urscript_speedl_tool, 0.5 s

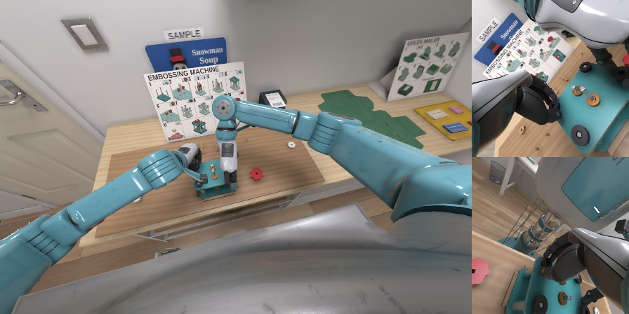R -16 488 236, 0 100 -5, -4 -5 -100, 20, tips 15 29 124, 24 64 125, 6 65 125. L -142 488 273, 0 100 5, -4 5 -100, 21, tips 15 -28 125, 24 -65 125, 7 -65 126. Base. Camera 624, 0 85 53, 100 0 0

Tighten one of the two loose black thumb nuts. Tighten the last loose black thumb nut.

speedl(in_tool([0.000, -0.001, 0.001, 0.01, -0.06, 1.38]), a=5) # right
rq_move(248) # right
set_thumb([0.001, 0.020, -0.008]) # right
set_index([-0.002, -0.011, -0.003]) # right
set_middle([0.000, -0.011, -0.003]) # right
speedl(in_tool([0.000, 0.002, 0.003, -0.02, 0.06, 1.38]), a=5) # left
rq_move(249) # left
set_thumb([0.005, -0.047, -0.017]) # left
set_index([-0.003, 0.022, -0.007]) # left
set_middle([-0.002, 0.024, -0.011]) # left
set_base([0.000, 0.000, 0.000])
